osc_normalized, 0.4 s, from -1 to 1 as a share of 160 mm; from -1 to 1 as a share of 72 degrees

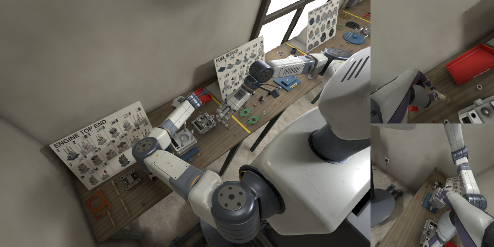R 357 -117 260, 0 0 -100, -2 100 0, 96, tips 14 -28 114, 21 121 115, 4 122 115, -13 123 112, -28 118 91. L 609 -6 113, 1 -7 -100, -100 -6 0, 0, tips 15 -40 124, 16 -57 125, 6 -44 63, -10 -41 56, -22 -42 51. Base. Camera 88 344 950, 44 -31 -84, -58 -82 0

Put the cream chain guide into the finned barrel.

[0.000, 0.000, 0.000, 0.000, 0.000, 0.000, -1.00, 0.000, 0.000, 0.000, 0.000, 0.000, 0.000, 0.000, 0.000, 0.000, 0.000, 0.000, 0.000, 0.000, 0.000, 0.000, -0.033, 0.100, 0.362, 0.000, 0.000, 0.000, 1.00, 0.000, 0.000, 0.000, 0.000, 0.000, 0.000, 0.000, -0.007, -0.003, -0.004, -0.013, -0.007, 0.000, 0.000, 0.000, 0.000, 0.000, 0.000]
